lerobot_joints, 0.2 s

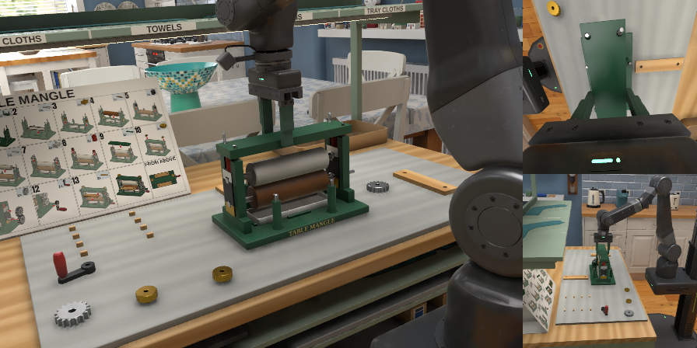R joints -14 24 88 0 68 104, 510 45 962, 0 0 -100, 100 0 0, 58. Torso joints 376. Base. Camera -240 480 1184, 84 -44 -32, -49 -87 -7
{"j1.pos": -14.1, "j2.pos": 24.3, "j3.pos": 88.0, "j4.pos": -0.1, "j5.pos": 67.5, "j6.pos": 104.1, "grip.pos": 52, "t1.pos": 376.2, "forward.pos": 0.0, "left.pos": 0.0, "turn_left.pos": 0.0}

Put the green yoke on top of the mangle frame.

{"j1.pos": -14.1, "j2.pos": 24.2, "j3.pos": 88.2, "j4.pos": -0.1, "j5.pos": 67.4, "j6.pos": 104.1, "grip.pos": 65, "t1.pos": 376.4, "forward.pos": 0.0, "left.pos": -0.2, "turn_left.pos": 0.0}
